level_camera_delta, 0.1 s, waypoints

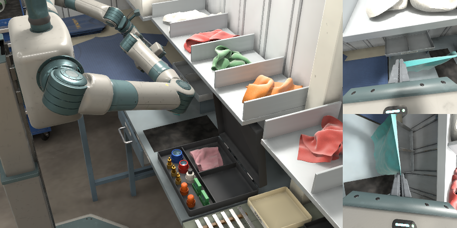R -26 931 1630, 57 72 40, 76 -65 7, 2. L -106 924 1831, 63 74 23, 35 0 -94, 2. Base. Camera 1191, -1 58 82, 100 2 0

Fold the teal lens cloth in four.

R500500500500500500498 L500500501500500500498 B500500500
